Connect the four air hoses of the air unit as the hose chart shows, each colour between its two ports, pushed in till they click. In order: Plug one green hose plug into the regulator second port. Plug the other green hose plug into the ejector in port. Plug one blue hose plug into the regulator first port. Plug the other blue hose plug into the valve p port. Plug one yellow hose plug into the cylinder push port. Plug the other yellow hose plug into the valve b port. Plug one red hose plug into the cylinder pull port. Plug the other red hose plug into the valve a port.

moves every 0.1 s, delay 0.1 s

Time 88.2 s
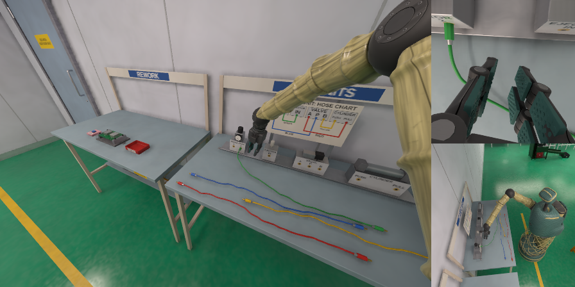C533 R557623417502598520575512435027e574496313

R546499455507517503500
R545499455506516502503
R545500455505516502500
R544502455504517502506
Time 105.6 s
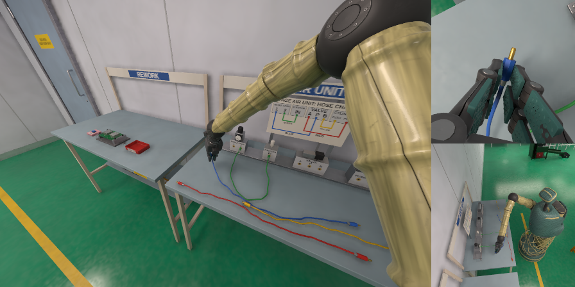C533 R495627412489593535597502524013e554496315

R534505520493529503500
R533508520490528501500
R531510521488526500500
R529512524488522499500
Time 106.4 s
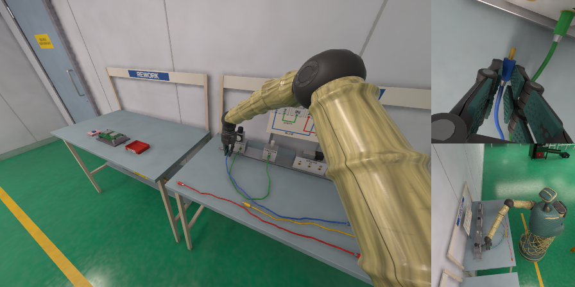C533 R521635433503600508590500457013e557518330

R507504512
R501501505500500500500
hold
hold
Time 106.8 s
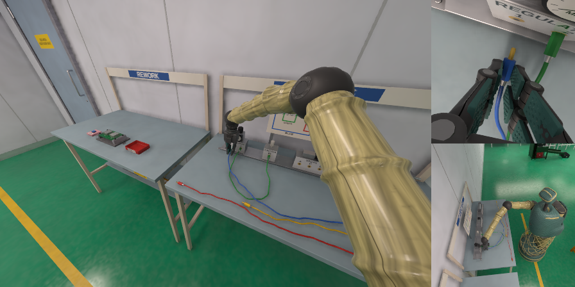C533 R523636436503600506590500456013e557522332

hold
R500499502
R501499504
R502500508
R502500512
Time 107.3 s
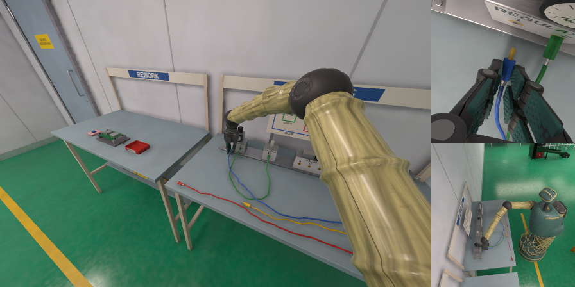C533 R523636438503600506590500456013e557523333

R503500514
R504499513
R504499511
R504499509
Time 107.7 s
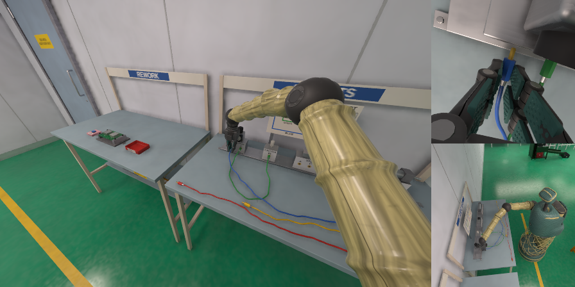C533 R525636443503600506590500456013e557527335

R504499508
R506497510
R507497510
R507497509
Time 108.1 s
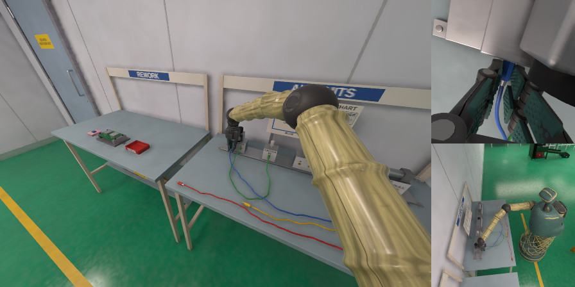C533 R526636446502600505590500456013e557531337

R507497510502501499500
hold
R505497507
R505497506
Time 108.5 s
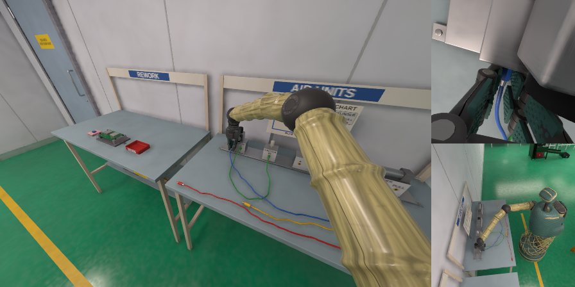C533 R526636447502600504590500456013e557533338

R503498502
R502498498
R501498497
hold
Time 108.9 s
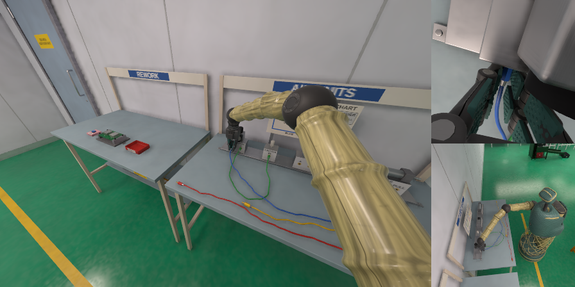C533 R526636446502600506590501456013e557531336

R500497498
hold
R500498498500501499513
hold
R501498499
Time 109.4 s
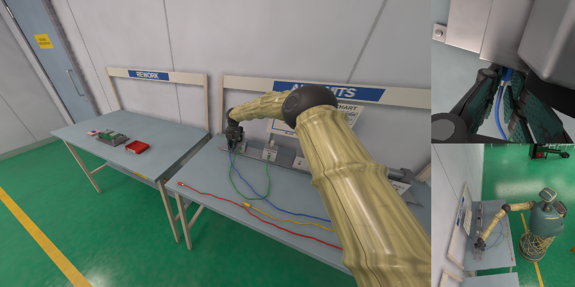C533 R526636446503600506590500456014e556531336

hold
R501500501500500500500
R500494499
R499487495
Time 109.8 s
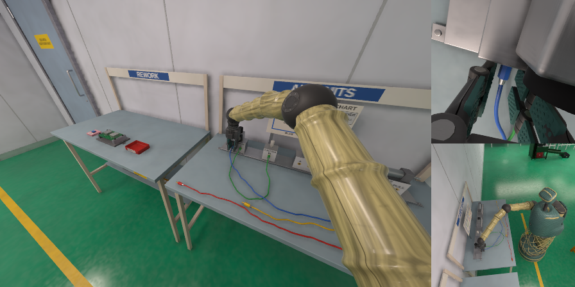C533 R526636446503600506590500456027e556530336

R502479489501502500500e508479490
R507474482502504501500e513467483
R516475472504506502500e518455475
R524480464506509503500e521449468
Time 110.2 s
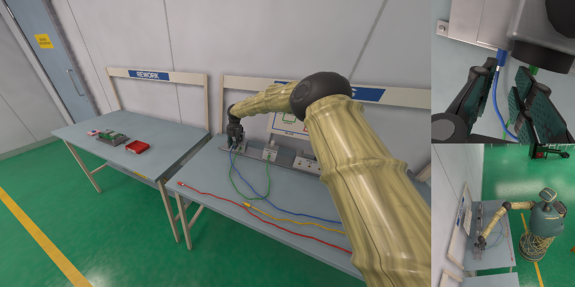C533 R528627441503600509588502452027e561516329

R532487458507512503500e524448464
R538493455507513503500
R539497454507514503500
R539498454507514503500
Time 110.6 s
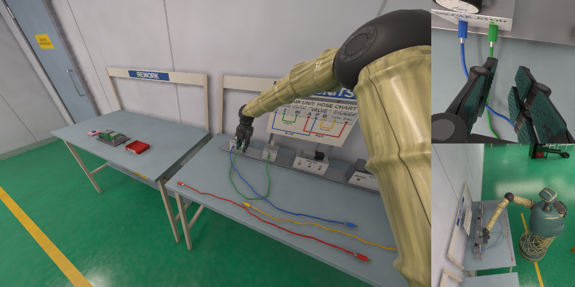C533 R541622425501598518579510440027e568500317

R540498454507514503500
R541499453506515503503
R540501453504515502500e506474468
R539502454503514502504e505478471
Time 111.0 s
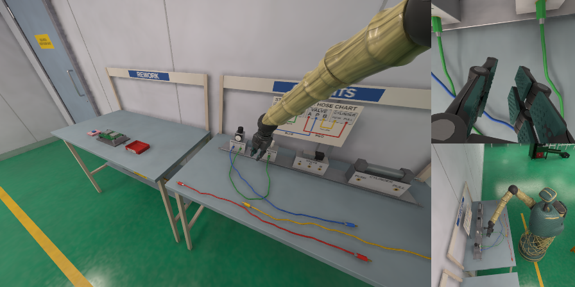C533 R560622403502595530561522424030e573482298

R540503454503514502500e502480473
R540503454502514502503
R539504454501514501500
R539506454500514501504
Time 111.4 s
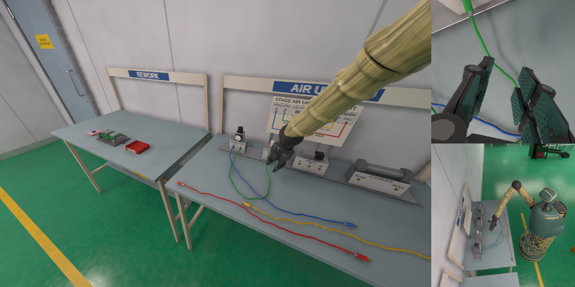C533 R575623385505594533546528416036e574475289

R539507454500514501500
R540507454500515502504
R540507454499515502500
R540507454498514501504
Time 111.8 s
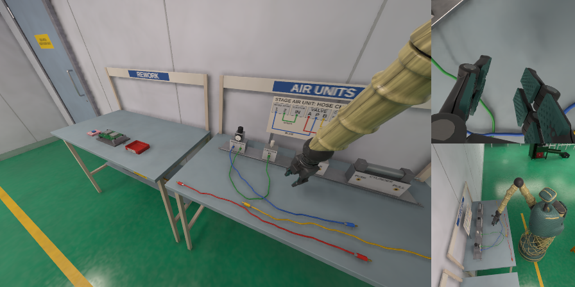C533 R593625365509594533526530408044e576470281

R539508454498514501500
R540508454499515501504
R540507454499515501500
R540507454498514501503
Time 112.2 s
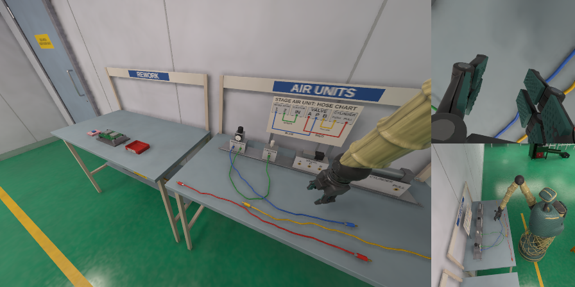C533 R610628345513595530505529405052e582468274

R537507457498513501500
R533506462499512501500
R524504472499509501500
R515503483499505500500
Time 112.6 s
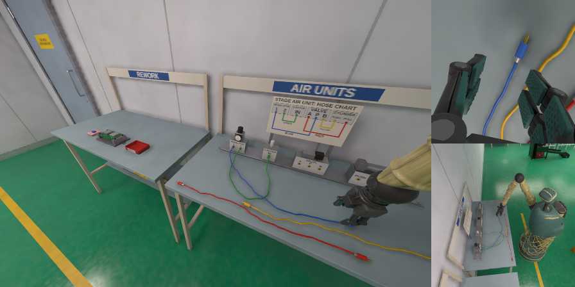C533 R627632325517595525484528405055e591467267

R507501492
R502500498499501499500
hold
hold
